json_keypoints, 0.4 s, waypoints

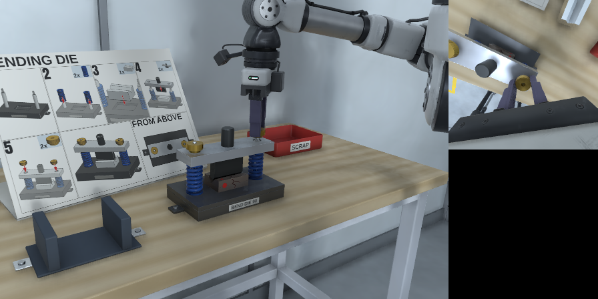R 613 36 852, 0 0 -100, 63 -77 0, 29. Base. Camera 1 538 1061, 78 -54 -31, -56 -83 2
{"arm": {"points": [613.5, 36.1, 972.1, 598.0, 54.8, 852.1, 629.0, 16.9, 852.1]}, "base": [0.0, 0.0, 0.000]}

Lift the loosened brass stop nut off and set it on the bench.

{"arm": {"points": [612.9, 36.7, 980.3, 601.4, 50.5, 860.3, 624.5, 22.4, 860.3]}}
